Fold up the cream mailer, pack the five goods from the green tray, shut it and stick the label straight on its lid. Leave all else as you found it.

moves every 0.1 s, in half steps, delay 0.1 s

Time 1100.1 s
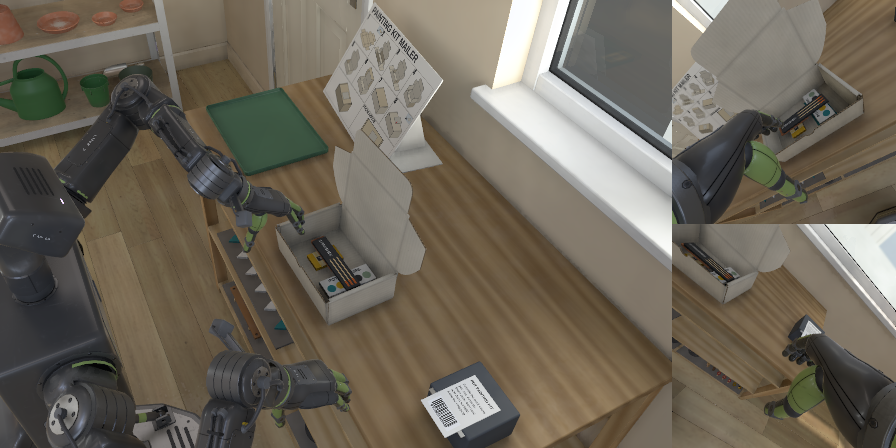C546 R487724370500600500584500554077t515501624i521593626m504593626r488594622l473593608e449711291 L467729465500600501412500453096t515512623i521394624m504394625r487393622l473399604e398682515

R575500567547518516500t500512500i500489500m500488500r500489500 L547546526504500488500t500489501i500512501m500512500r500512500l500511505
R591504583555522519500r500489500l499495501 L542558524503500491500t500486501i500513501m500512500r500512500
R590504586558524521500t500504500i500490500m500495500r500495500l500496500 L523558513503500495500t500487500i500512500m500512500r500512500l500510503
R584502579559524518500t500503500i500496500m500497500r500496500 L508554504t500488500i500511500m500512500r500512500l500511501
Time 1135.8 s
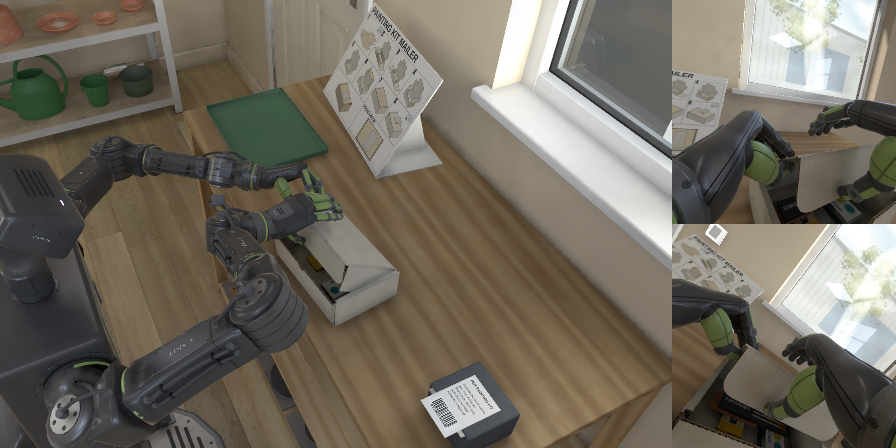C546 R488727473552579532568439542078t515500624i521593625m504593625r488594621l472595607e474678380 L488728490569546444428554455002t512472624i521458622m504452624r487447621l472452609e368735532

R505510503491500516500t502504501 L496534495t515461482i499506497r502510495
R505510503488502521500 L496536495t507462484i498514492m501512495r501504499
R505510503487502523500e497496499 L498538494495500510500
R501508502487500523500
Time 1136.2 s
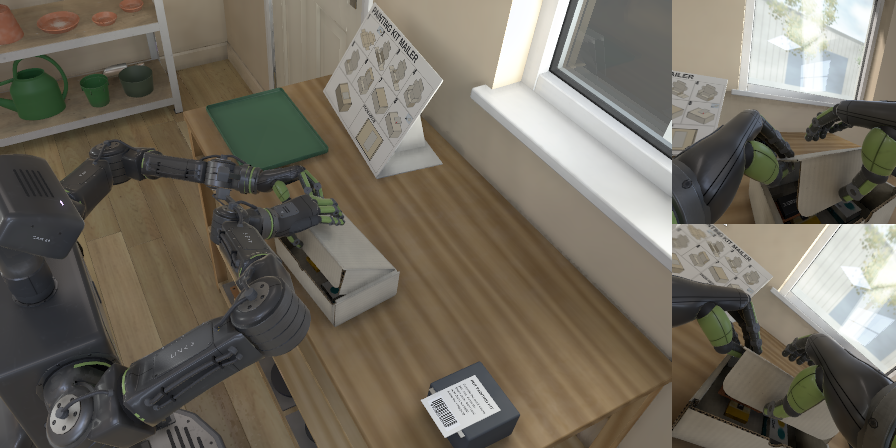C546 R488730473539589524576454546079t516499625i521593625m504593625r488594621l472595607e474678379 L487730489570545444429555455002t511472624i520459622m504450626r488445622l472452609e367737531

R496508499486500522500 L503532497495500510500
R496512495486500522500
R496514495487500523500t501505500
R496514495489500523500
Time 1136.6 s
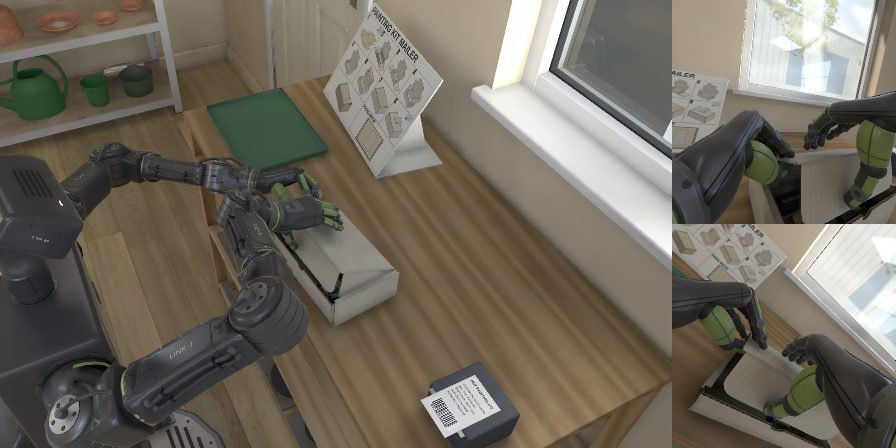C546 R486733472524596514582472550076t516501625i521593625m504593625r488594621l472595607e475679379 L487731489570545444429555455002t510472624i520459622m504449626r488444622l472452609e367738531

R495516497488500521500
R497514499491500516500t500501500
hold
Rm500496501
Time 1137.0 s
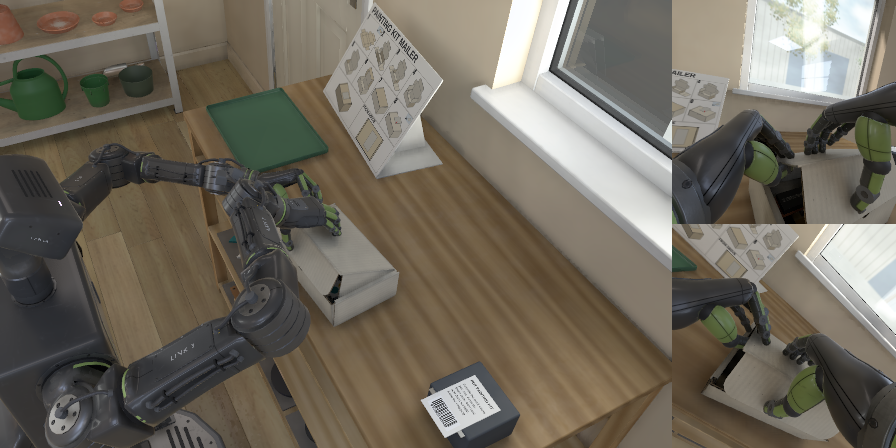C546 R485733471515598509584483551079t516502625i521596625m504597625r488594621l472595607e475680379 L487731489570544445430555455003t509472624i520460621m504449626r488444622l472452609e367739531

Rt500501500i500497501m500495501
Rt499501500i500496501
R504506499499500503500m500494501 L504518499496500512500
R506494498500500500500i500495501m500493501 L502506499494498515500
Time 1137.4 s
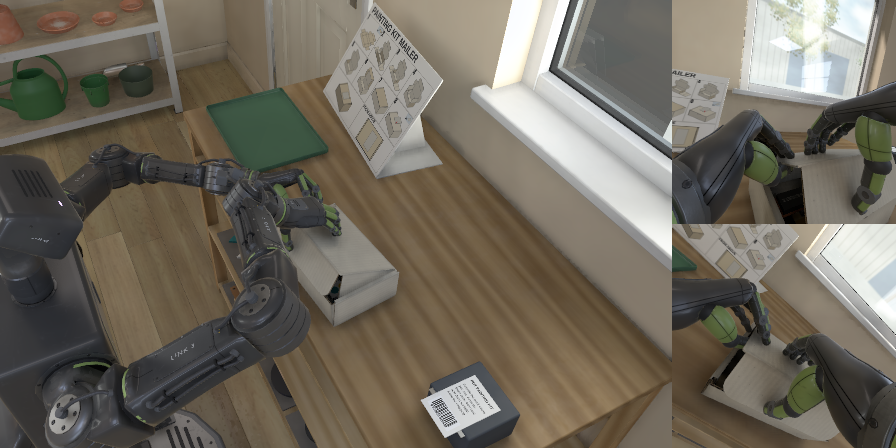C546 R485733471515598509584482551080t516501624i521596625m504597625r488594621l472595607e475680379 L487731489570544445430555454003t509472624i520460621m504449626r488444622l472452609e367739531

R510486499497500503500e496490499 L503500501
R513484502491498511500t499502500i500496500m500494500e497494503 L501500502
R515488508491496516500t498502500m500496500e499504511 L500502500497500509500
R519496513492496513500 Lt511463484m502515492r501507497
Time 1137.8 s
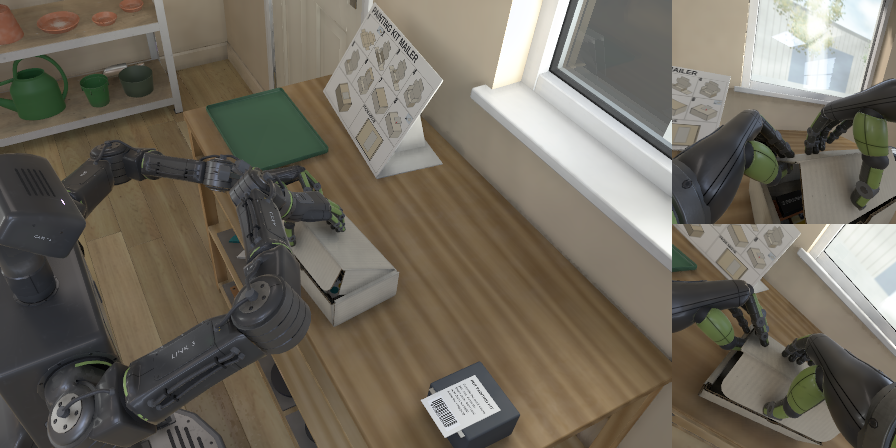C546 R487730473508600505584490553077t516499624i521591626m504590625r488594621l472595607e474679380 L488729490570546445428551452002t509471624i520459622m504449627r488444623l472452609e368736531

R517502513493498511500 L497510497
R513504508495500510500t498505501i500502500m500500501 L494514496499500504500
R507504502494500508500t499506501m500501500 L492520494
R501508497494500508500t499508501i500503500 L489524493501500504500
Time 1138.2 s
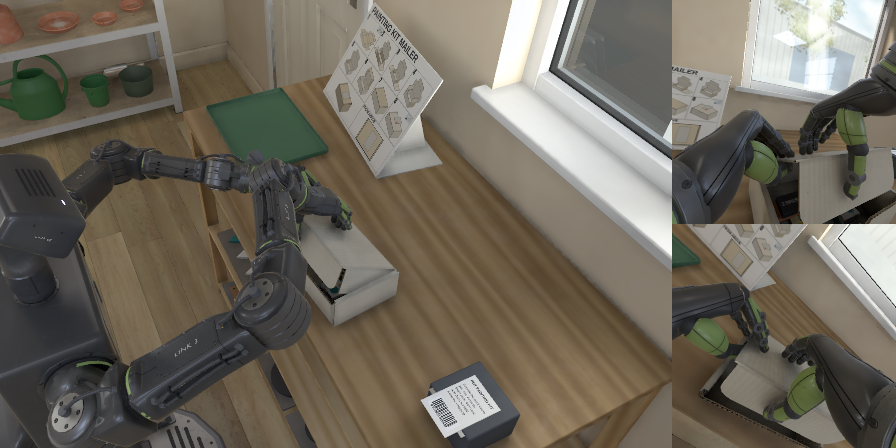C546 R490731474500600500584499555080t514496624i521592626m504591626r488594621l472595607e475681383 L487729489570545445429551452002t509471624i520459622m503449627r488444622l472452609e367737531

R499510496m500502500 L489528493
R496514495t500510501i500501500 L492530494500500506500m502517490r500507497
R496516495 L494532494
R496516493501500497500t501510501m501501501 L494532494
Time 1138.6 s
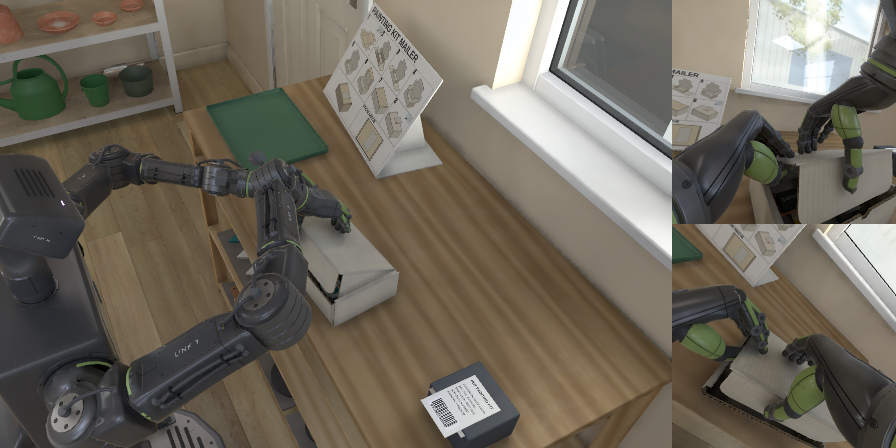C546 R489733474499600500584501555080t514498624i521594626m504593625r488594621l472595607e475682383 L486731489571545446430554453002t509471623i520459622m505448627r488441623l472452609e366740530

R497518492503500495500 L494530496499502509500
R498520494503500495500t501509501 L496528495
R499518496503500497500m500499501 L497528497
Rt500509501i500499500 L499526496495502510500
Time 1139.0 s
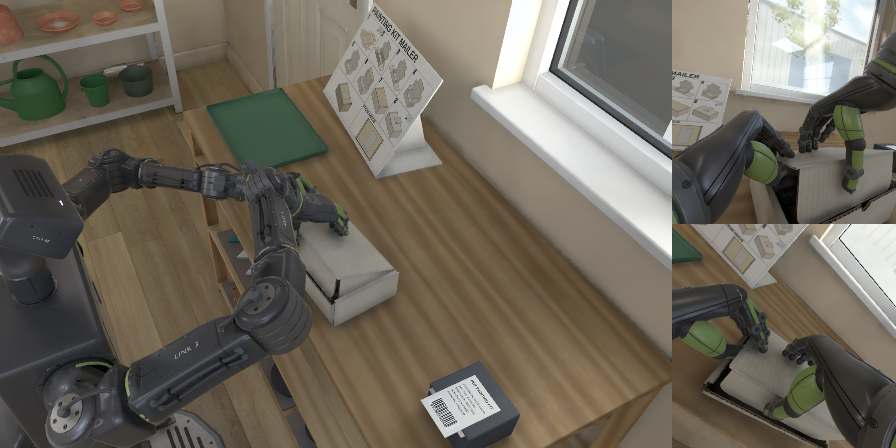C546 R488734473504600503584495555079t515500624i521594625m504594625r488594621l472595607e475682382 L485733488572544447431556454002t508470623i520459622m505448628r488440623l472452609e365742530

R501512497 Lt513465484m500519489r500511495
Rm500498501
Ri500498500m500497501
R499510496t500494500i500508500m500511501r500511500l500509495 L499516496497502509500t508481495i499506497m500510496r500505498
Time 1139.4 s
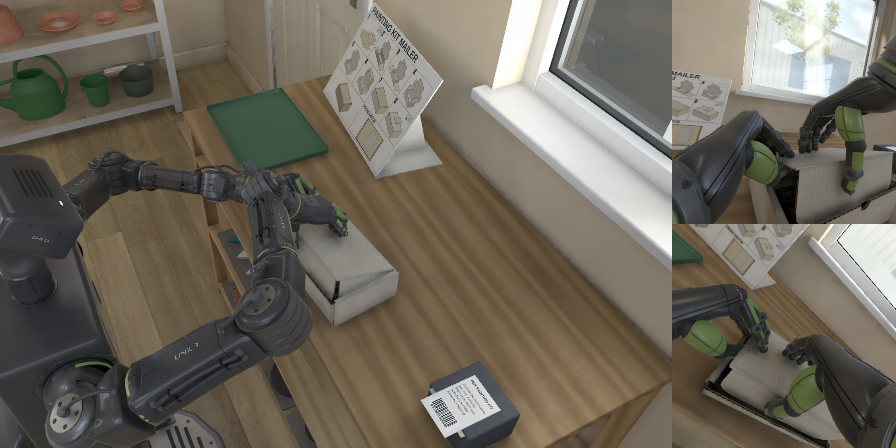C546 R488735473505600504583494555079t515501625i521594625m504595625r488594621l472595607e476682381 L485733488573543446432557454002t508471623i520459622m505447627r488440623l472452609e365744529

R490510491499502503500t500491500i500511499m500513501 L498506494499500504500t501500500i500499500m501500500r500500501
R488510489498502501500t500489498i500511498m500515500l500508496 L494498500501498502500t500502500i500498501m501498500r500498500l500498500e493492504
R490506489t500492498i500508497m500508500r500505500e497492497 L490492508499500503500t500504500i500496501m501495500r500495500l499496500e487478511
R490504491 L484486520t503507500i500487501m500486500r500491499l499487501
